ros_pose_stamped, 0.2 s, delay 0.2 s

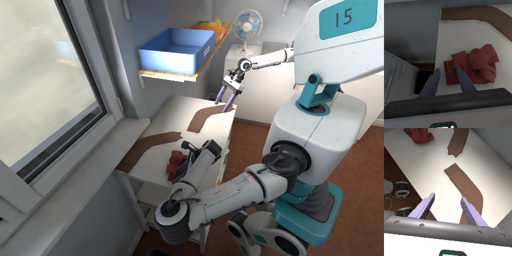R 515 -143 902, 18 46 -87, 93 -37 0, 79. L 412 322 807, 49 31 -81, 53 -85 0, 49. Base. Camera 6 631 1545, 52 -54 -66, -73 -68 -2
right_pose: {position: {x: 0.5152, y: -0.1430, z: 0.9024}, orientation: {x: -0.800, y: -0.544, z: -0.210, w: 0.143}}
right_gripper: {position: 0.0793}
left_pose: {position: {x: 0.4118, y: 0.3223, z: 0.8066}, orientation: {x: -0.914, y: -0.264, z: -0.295, w: 0.085}}
left_gripper: {position: 0.0488}
base: {forward: 0.0000, left: 0.0000, turn_left: 0.000}

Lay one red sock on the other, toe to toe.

left_pose: {position: {x: 0.4118, y: 0.3223, z: 0.8009}, orientation: {x: -0.914, y: -0.264, z: -0.295, w: 0.085}}
left_gripper: {position: 0.0438}
